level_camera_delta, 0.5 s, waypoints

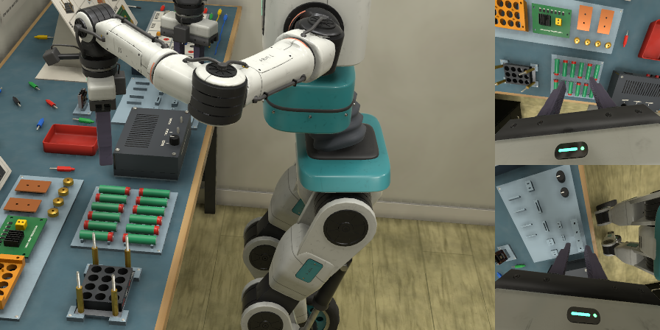R -109 886 1787, 0 100 -1, 89 0 -45, 36. L -245 823 1365, 0 100 0, -20 0 98, 60. Base. Camera 984, 2 53 85, 100 -4 0

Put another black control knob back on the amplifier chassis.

R510546638501501499500 L500500500500500500500 B500500500
